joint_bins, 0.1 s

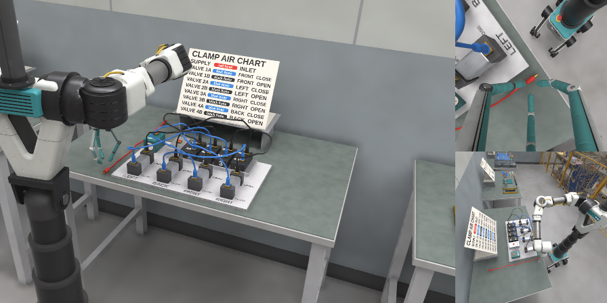R joints 92 13 -118 85 -85 63 145, 483 43 901, -1 0 -100, -26 97 0, 29, tips 0 -21 200, 18 10 199, -19 10 199. Torso joints 465. Base. Camera -938 -674 1803, 86 14 -48, 19 -98 5

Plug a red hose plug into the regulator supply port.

127 128 128 128 127 127 133 43 128 128 128 128 128 128 128 128 128 128 128 128 128
